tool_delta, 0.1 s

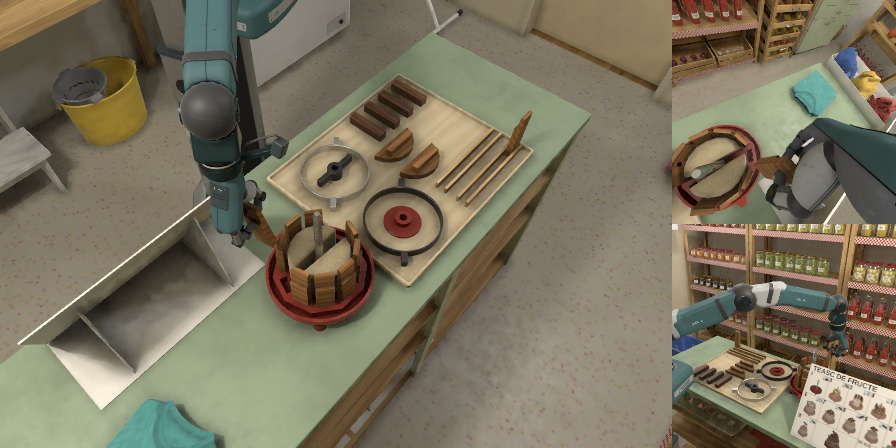R -137 718 499, 28 87 42, -35 50 -80, 8, tips 18 31 107, 18 61 108, 6 45 63. Base. Camera 992, 0 83 56, 100 0 0

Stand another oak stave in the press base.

R490534512500519525492t500504497i501496498m500500500 B500500500
